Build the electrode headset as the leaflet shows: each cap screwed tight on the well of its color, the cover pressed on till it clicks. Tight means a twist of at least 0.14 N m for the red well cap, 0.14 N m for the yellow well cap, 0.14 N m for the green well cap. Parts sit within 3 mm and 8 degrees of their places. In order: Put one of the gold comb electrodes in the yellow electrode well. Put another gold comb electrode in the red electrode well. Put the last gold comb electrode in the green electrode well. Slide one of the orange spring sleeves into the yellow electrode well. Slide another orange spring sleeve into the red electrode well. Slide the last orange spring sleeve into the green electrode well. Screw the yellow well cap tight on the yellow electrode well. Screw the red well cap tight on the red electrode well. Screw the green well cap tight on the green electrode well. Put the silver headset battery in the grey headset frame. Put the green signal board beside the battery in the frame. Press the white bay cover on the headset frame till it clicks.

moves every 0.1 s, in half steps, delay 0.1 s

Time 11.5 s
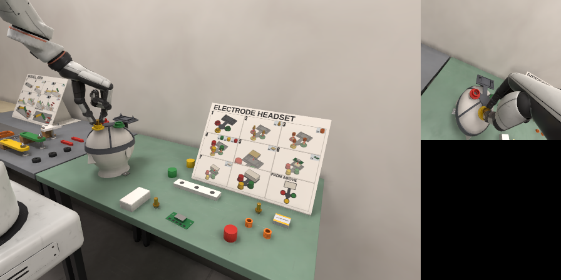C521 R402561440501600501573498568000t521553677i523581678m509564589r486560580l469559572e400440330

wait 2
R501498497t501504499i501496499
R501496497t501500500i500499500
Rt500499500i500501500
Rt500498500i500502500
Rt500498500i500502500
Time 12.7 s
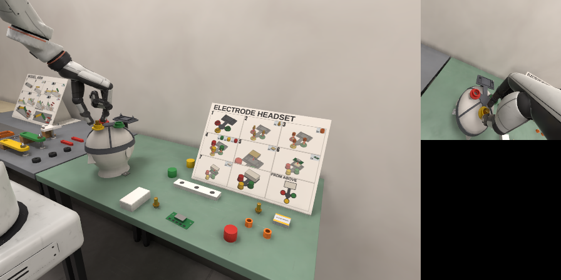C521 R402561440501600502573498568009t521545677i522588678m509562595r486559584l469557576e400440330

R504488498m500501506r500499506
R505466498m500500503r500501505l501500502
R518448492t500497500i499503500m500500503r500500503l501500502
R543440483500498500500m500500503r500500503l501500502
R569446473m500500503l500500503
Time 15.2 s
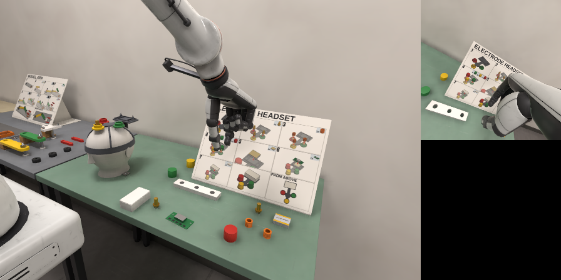C521 R510565402499600501563500577014t521542677i521592679m509562606r486557594l470555584e419441328

R584562466499498498500
R580570468499498498500
R573576473501498497500
R561582479501498497500
R546588486501498497500
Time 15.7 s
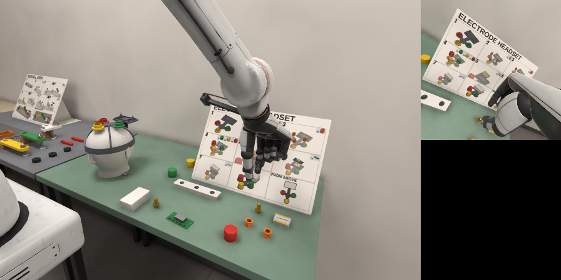C521 R532584393499600500561500579014t521542677i521592679m509562606r486557594l470555584e442450334

R527582492501498497500
R509564500
R500538504
R498516505
R497502503
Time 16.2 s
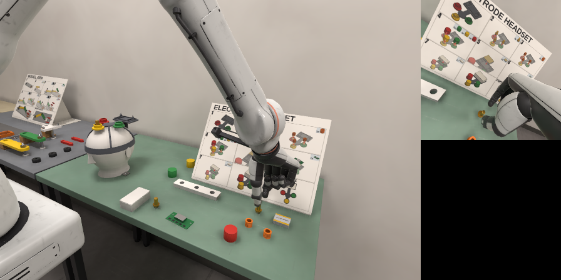C521 R538601392499600500560500580014t521542677i521592679m509562606r486557594l470555584e457460338

hold
hold
hold
hold
R494496501
hold
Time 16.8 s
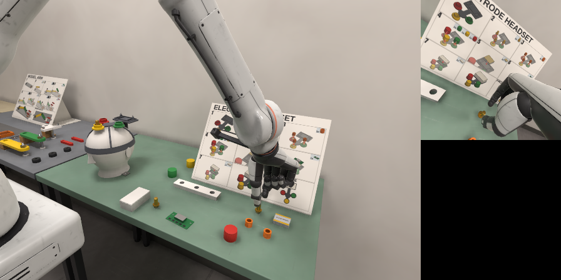C521 R538602392500600501561499580014t521542677i521592679m509562606r486557594l470555584e457460338

hold
hold
R497510499
R496520500
R496524500
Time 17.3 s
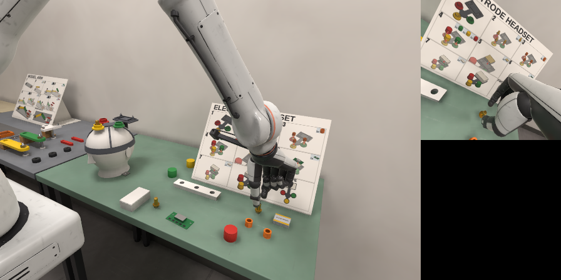C521 R537603392500600501560500580014t521542677i521592679m509562606r486557594l470555584e457460338

R497522499t500504500i501495500
R499514498t500506500i501493500
R500506500t500506500i501493500
Rt500506500i501493500
R497500499t500505500i501493500
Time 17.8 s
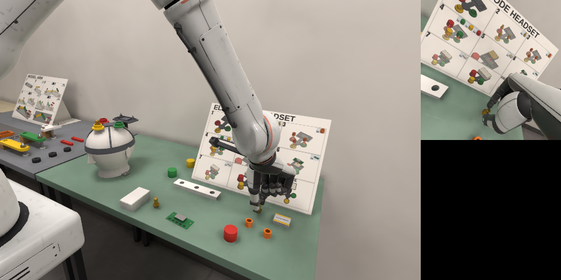C521 R537608392500600501560500580005t521547677i522585679m509562606r486557594l470555584e460463339

R497498499t500505500i501493500
Rt500503500
Rt500504498i500495498m500500499r500500499
Rt501508497i501492497m500499495r500500496l500501497
Rt501509497i501492497l501500496
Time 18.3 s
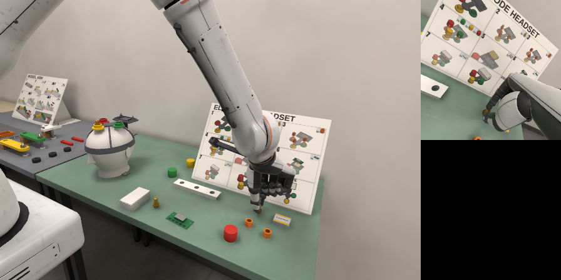C521 R537608392500600501560499580000t521550677i523580679m509562605r486557593l470555584e460463339

Rt501510497i501491497m500500495r500500496l501501496
R497494499t501509498m500500495r500500496l501501496
R498472501r500500496
R495446502m500500496r500501496l500501497
R478420505501500502500m500500496r499501496l500501497
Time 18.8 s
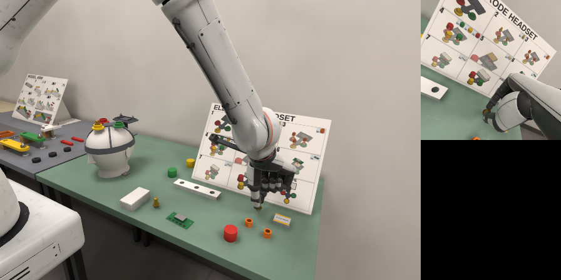C521 R537604392500600501561499580000t521551677i523579679m509562597r486557586l471557578e459462339

R460408509
R447408518501498502500m500500496r499501496l500501497
R434416528502498504500
R424428537502500505500m500501496l500501497
R420440541r500502498l500501498
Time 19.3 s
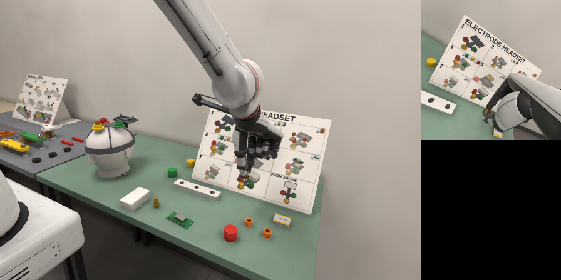C521 R525582397499600502560498580000t521551677i523579679m509562592r486558582l469558574e440449334

R418448542502500504500
R415452541502498505500m500501499r500502499
R413456540502498505500
R409460541
R405462541502500505500
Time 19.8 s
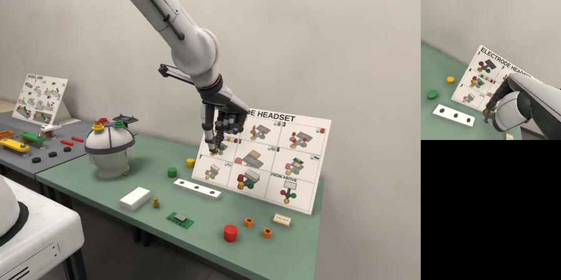C521 R500567409497600505560498580000t521551677i523579679m509564589r486560580l469559572e421441330

R402462540
R402464540502498505500
R405470541502498505500
R407476542502500505500
R406478545502500505500
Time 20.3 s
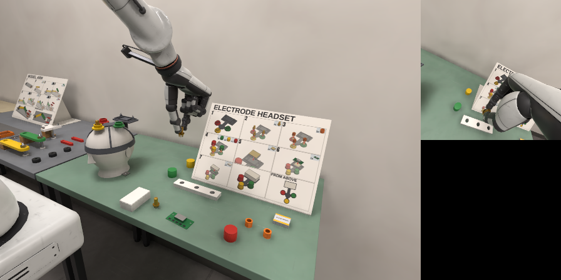C521 R474558421494600507560498580000t521551677i523579679m509564589r486560580l469559572e406439321

R407478547504500505500
R405478548504500505500
R402480549502498505500
R400482550503498507500
R397486549
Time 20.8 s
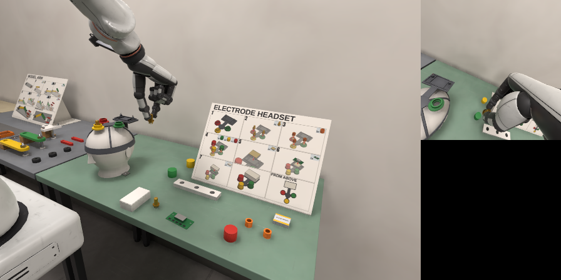C521 R448552434492599509560498580000t521551677i523579679m509564589r486560580l469559572e402439316

R395490550502500505500
R399494548502500505500
R399496548504500505500
R398498546504500505500
R399500544502498505500
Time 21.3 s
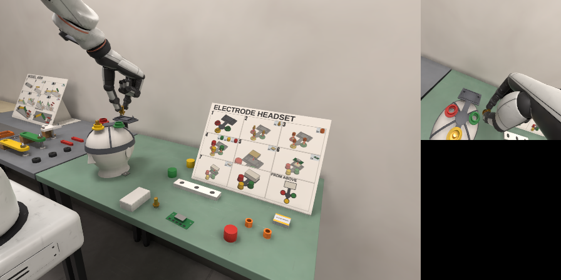C521 R419550448490599512561497579000t521551677i523579679m509564589r486560580l469559572e403439320

R408510540502498505500
R423520533
R452530520
R482532508
R498520501502500504500
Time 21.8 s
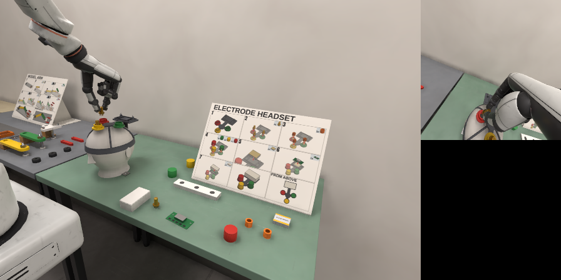C521 R399555457488599512560497580000t521551677i523579679m509564589r486560580l469559572e401440331

hold
hold
hold
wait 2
R503498497
R505498496
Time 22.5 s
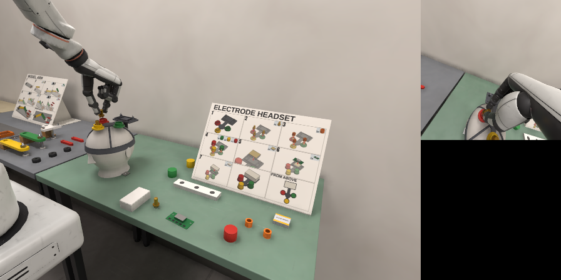C521 R399557457487598513561498580000t521551677i523579679m509564589r486560580l469559572e401440332

hold
R504500498
hold
hold
hold
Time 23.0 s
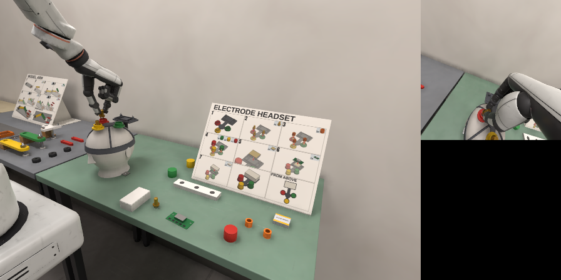C521 R400557457487598513561498580000t521551677i523579679m509564589r486560580l469559572e401440332

R500504500
R500508500
R500508500
R500508500
R502506499
R504506498
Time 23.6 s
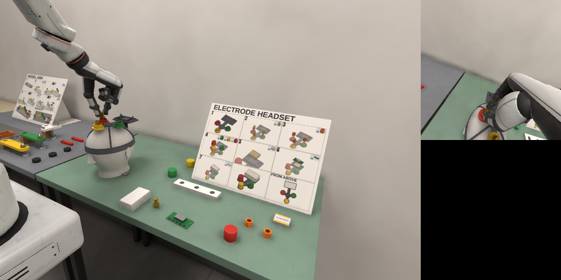C521 R400559457487598513561498580000t521551677i523579679m509564589r486560580l469559572e401440334

R505502498
R505502496499500498500
R503500497498500495500
R499500498493500490500
R496500500489500485500
